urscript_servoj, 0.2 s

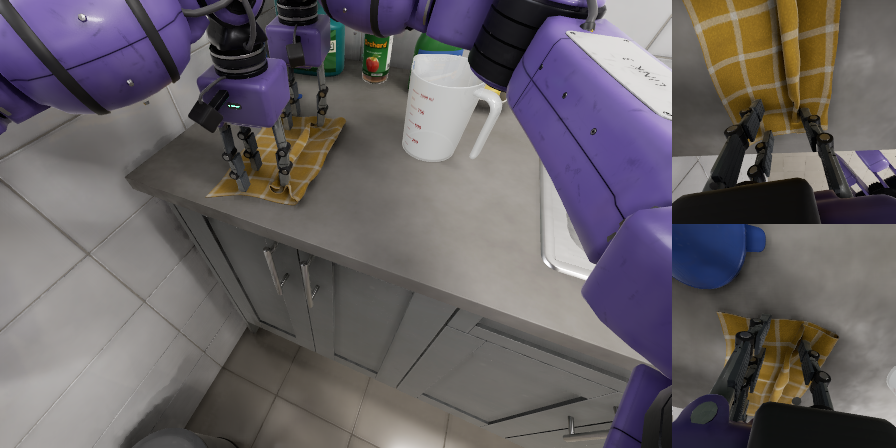R joints 114 56 -66 66 -91 97 -110, 735 -180 29, 0 0 -100, -56 -83 0, 49. L joints 116 40 -65 90 -91 99 -139, 590 -62 31, 0 0 -100, -56 -83 0, 49. Torso joints 345. Camera 197 -29 353, 59 -24 -78, -37 -93 0
servoj([1.9811, 0.9761, -1.1490, 1.1448, -1.5962, 1.6860, -1.9272]) # right
rq_move(158) # right
servoj([2.0279, 0.6993, -1.1316, 1.5735, -1.5929, 1.7282, -2.4242]) # left
rq_move(158) # left
set_torso([0.345])

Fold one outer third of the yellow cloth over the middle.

servoj([2.0230, 0.8914, -1.1583, 1.0469, -1.6083, 1.6976, -1.9342]) # right
rq_move(178) # right
servoj([2.0240, 0.7481, -1.1209, 1.5599, -1.5843, 1.7365, -2.4846]) # left
rq_move(178) # left
